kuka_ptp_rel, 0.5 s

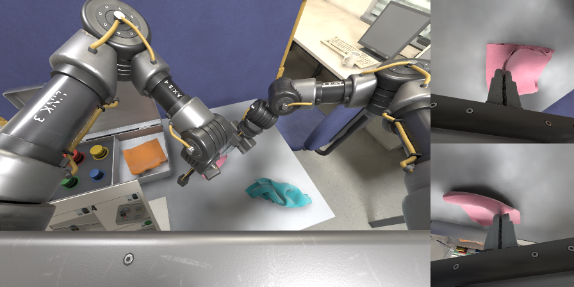R joints 86 27 -107 108 -43 7 36, 442 -35 57, -16 54 -83, -75 -61 -26, 2. L joints 101 -9 -120 126 -70 -26 165, 389 26 54, 34 -4 -94, 81 53 26, 3. Torso joints 713. Base. Head 0 56. Camera 121 0 597, 56 0 -83, 0 -100 0

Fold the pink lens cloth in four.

R: PTP_REL {A1 -0.88, A2 -4.20, A3 -1.64, A4 -6.46, A5 -4.02, A6 5.95, A7 1.81}
R: GRIP(0.2)
L: PTP_REL {A1 -4.68, A2 5.37, A3 0.31, A4 -2.88, A5 5.28, A6 -0.76, A7 -8.89}
L: GRIP(0.8)
